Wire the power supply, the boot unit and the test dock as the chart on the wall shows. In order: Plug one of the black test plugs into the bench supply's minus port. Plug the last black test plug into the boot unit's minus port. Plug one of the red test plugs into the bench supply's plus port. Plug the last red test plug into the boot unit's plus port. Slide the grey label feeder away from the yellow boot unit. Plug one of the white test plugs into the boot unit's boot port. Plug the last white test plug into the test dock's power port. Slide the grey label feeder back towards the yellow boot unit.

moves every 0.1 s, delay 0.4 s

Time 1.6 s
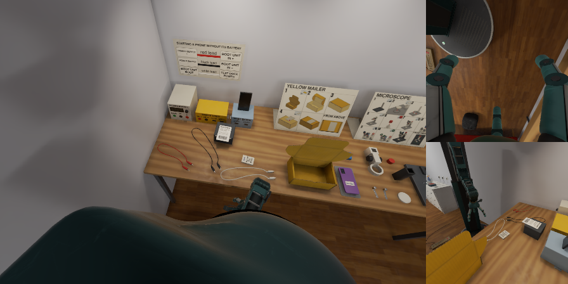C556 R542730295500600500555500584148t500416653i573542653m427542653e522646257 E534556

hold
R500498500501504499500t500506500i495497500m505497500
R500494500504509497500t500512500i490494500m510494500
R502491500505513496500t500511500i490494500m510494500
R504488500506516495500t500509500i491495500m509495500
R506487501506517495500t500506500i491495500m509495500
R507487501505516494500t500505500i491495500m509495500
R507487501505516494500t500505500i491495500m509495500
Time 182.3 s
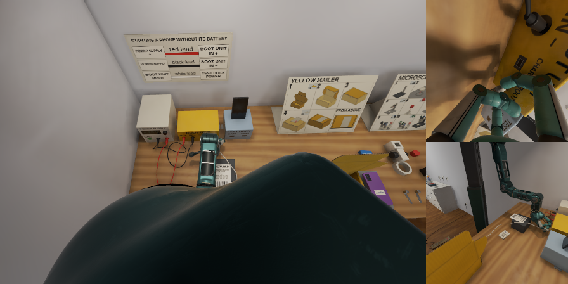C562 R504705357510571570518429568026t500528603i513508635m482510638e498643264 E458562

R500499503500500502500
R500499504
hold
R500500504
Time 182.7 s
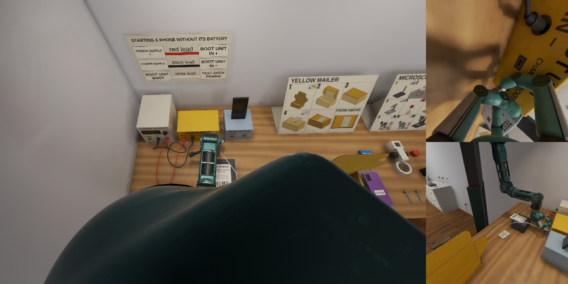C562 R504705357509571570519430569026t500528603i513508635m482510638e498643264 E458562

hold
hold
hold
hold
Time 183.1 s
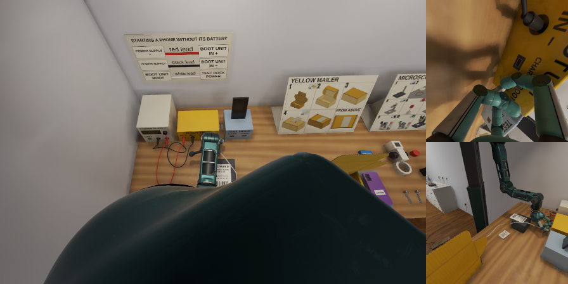C562 R504704358508571570520430569026t500528603i513508635m482510638e498643264 E458562

R501500504
hold
hold
R500500505
R500500506
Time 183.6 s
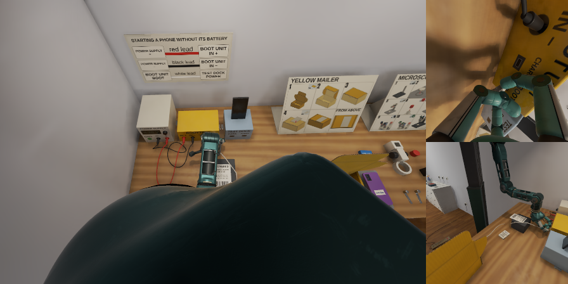C562 R504704358508571570520430569026t500528603i513508635m482510638e498643265 E458562

R500500506
R500500507
hold
hold
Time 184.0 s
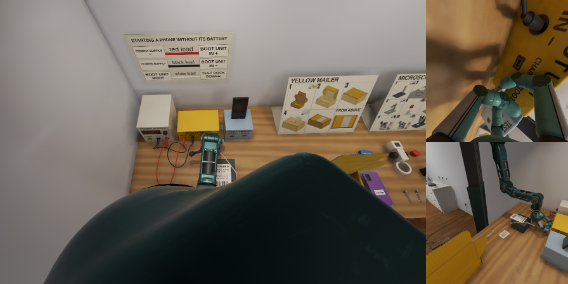C562 R504704358509571570520430569026t500528603i513508635m482510638e498643265 E458562

Rt500501502
Rt500500499
hold
hold
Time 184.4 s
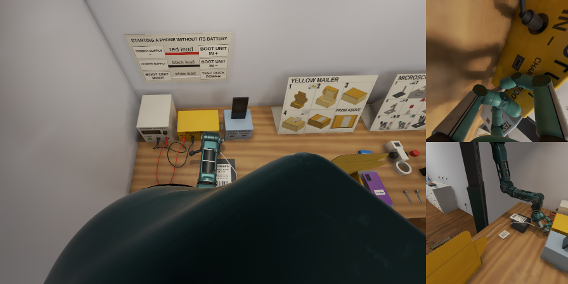C562 R504704359509571570520430569026t500528603i513507635m482510638e498642266 E458562

hold
R500500507t500500501
hold
R500500508
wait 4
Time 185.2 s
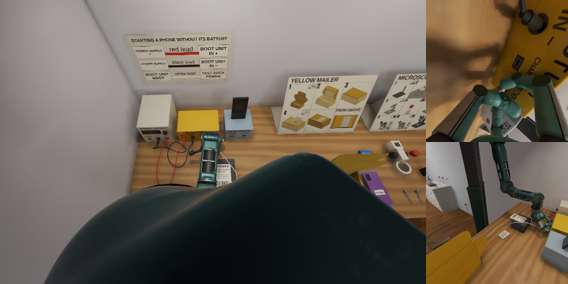C562 R504704359508571570520430569026t500528603i513507634m482510638e498642266 E458562

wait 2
R500500506
R501500505
R501500503
R501500501
R501500499
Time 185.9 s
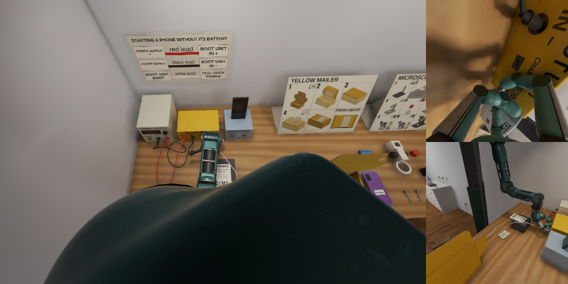C562 R504704359508571570520430569026t500528603i513507634m482510638e498642266 E458562

R501501498
hold
hold
hold
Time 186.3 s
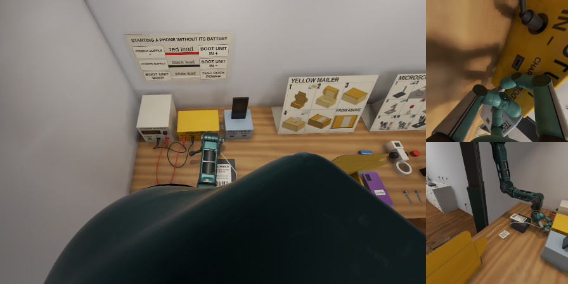C562 R504704358508571570520430568026t500528603i513508635m482510638e498643265 E458562

hold
hold
Ri509505503m493504500
Ri512507507m492505506
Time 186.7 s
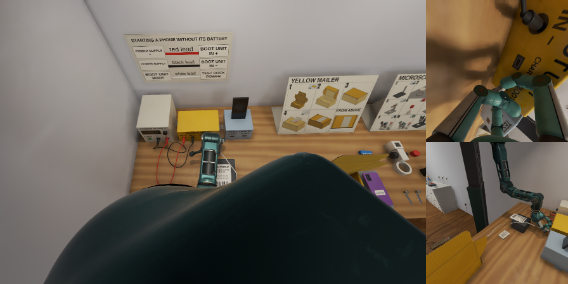C563 R504704358508571570520430568026t500528603i513508636m482510638e498643264 E458562

R500500500t500501501i511507506m495503504
Rt500501502i501501504m503498503
Rt500501502i495497502m504498502
Rt500501502i494496502m503498503
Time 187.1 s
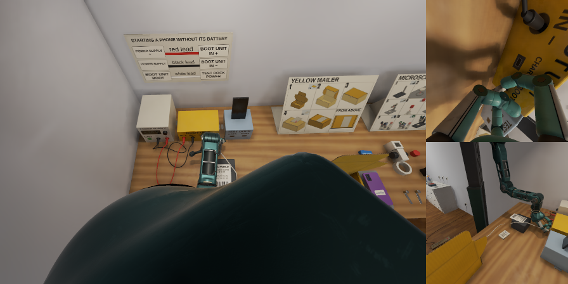C563 R504705358508571570520430569030t500528603i516509637m481511638e498643264 E458562

Ri494496501m500500503
Rt500500501i494497502m499501503
Ri498499503
Ri504503504
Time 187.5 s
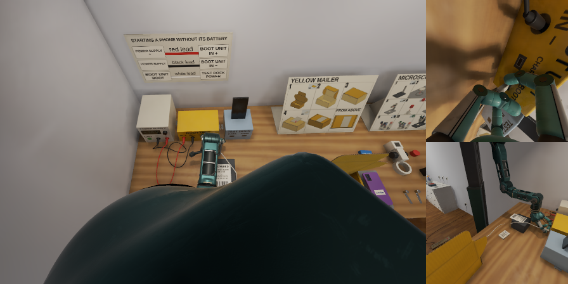C562 R504705358508571570520430569033t500529605i518511642m480512643e498643264 E458562

Ri513507506
Ri514508505
Ri513508504
Ri512507502
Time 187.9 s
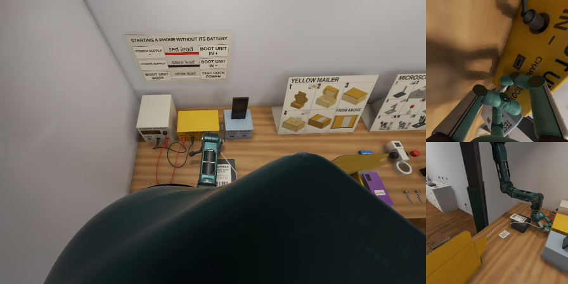C563 R504704358508571570520430568030t500530607i513508645m478512647e498643264 E458562

hold
R499498503500500500500i509505500
R500497500498497499500i507504500
R501495497495494498500i505503500
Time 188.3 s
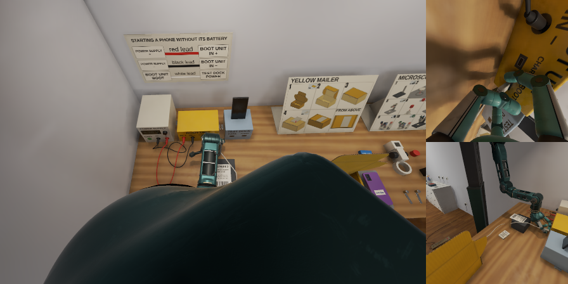C562 R504705357508571570520430569036t500530607i521512648m478512647e498643264 E458562

R502494494493492498500i500500499
R503495492493492498500i494497501m501499502
R503495491493492498500i494496502m504498502
R502495491493492498500i494496502m505497502
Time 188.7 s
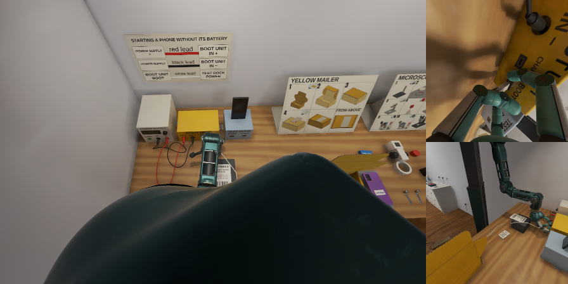C562 R504704356507572569516431571041t500530607i527516648m478512647e498643264 E458562

R502496492494492498500i494496502m503498502
R502497492494492497500m501500503
R502498495i498499503m499501503
hold
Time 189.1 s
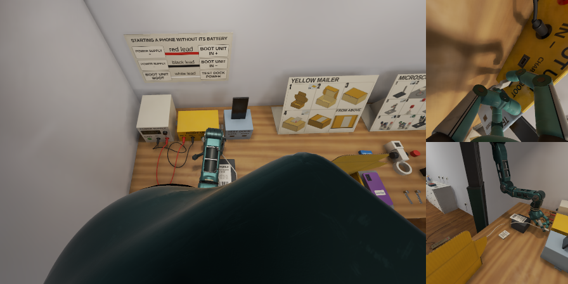C562 R505702353501579561505439579036t500530607i523513649m480511649e499642265 E458562

hold
hold
Ri493496501m507496501
hold
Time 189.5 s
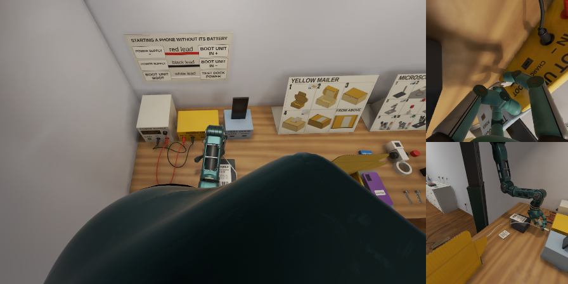C563 R506701350498583556496444583032t500530607i519511652m481511652e499642266 E458562

Ri493496500m507496500
Ri494497499m506496499
hold
hold
Ri498499499
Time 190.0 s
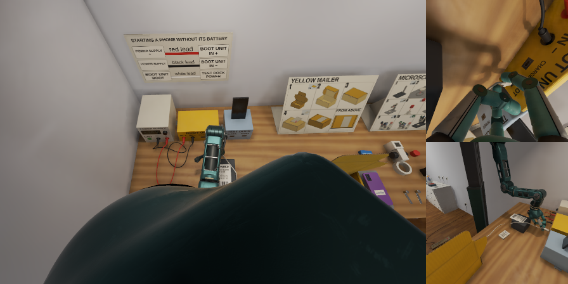C563 R506701350498583556496444583025t500530607i514508654m486508654e499642266 E458562

Ri497498498
Rt500499497i496498497
Ri495497497m502499499
Ri495497497m503498498
